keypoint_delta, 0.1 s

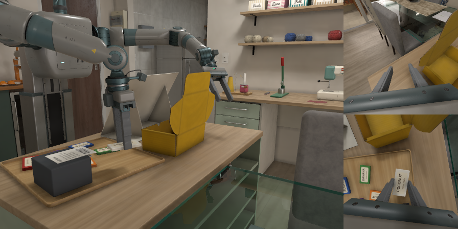R -148 261 793, 5 100 3, 52 0 -86, 47. L 231 179 1165, 29 72 -64, -89 -5 -46, 56. Base. Camera 345, 0 21 98, 100 0 0

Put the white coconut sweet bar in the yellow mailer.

R522451533517501491489501504 L499499501500499499500500499 B500500500
